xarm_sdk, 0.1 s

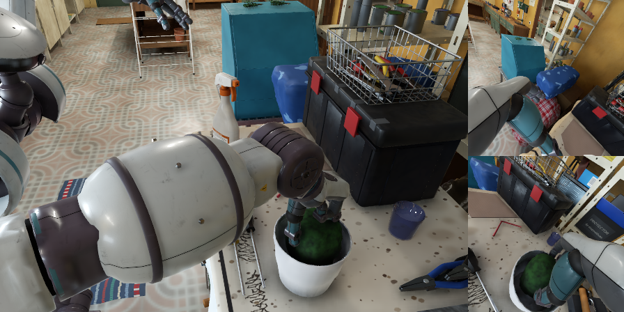R 787 -403 154, 0 0 -100, 92 38 0, 51, tips 21 13 153, 22 112 155, 8 56 78. L 571 299 365, 59 -47 -66, -48 -86 17, 119, tips 21 13 152, 30 -130 154, 6 -130 154. Camera 557 -824 648, 14 80 -58, 99 -17 0
right.set_servo_cartesian([787.3, -403.1, 154.0, 179.9, 0.0, 112.5])
right.set_gripper_position(363)
right.move_thumb(21.4, 12.8, 153.2)
right.move_index(21.6, 112.3, 155.4)
right.move_middle(8.5, 55.5, 78.4)
left.set_servo_cartesian([571.3, 299.0, 364.7, 165.2, -47.3, -18.4])
left.set_gripper_position(850)
left.move_thumb(21.4, 13.5, 151.9)
left.move_index(30.0, -129.6, 153.6)
left.move_middle(5.8, -130.1, 154.5)

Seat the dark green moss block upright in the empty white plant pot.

right.set_servo_cartesian([787.4, -402.9, 122.0, 179.8, -0.1, 112.5])
right.set_gripper_position(256)
right.move_thumb(21.9, 29.5, 151.6)
right.move_index(22.6, 96.2, 155.8)
right.move_middle(8.5, 55.5, 78.2)
left.set_servo_cartesian([571.1, 299.1, 364.9, 165.2, -47.3, -18.4])
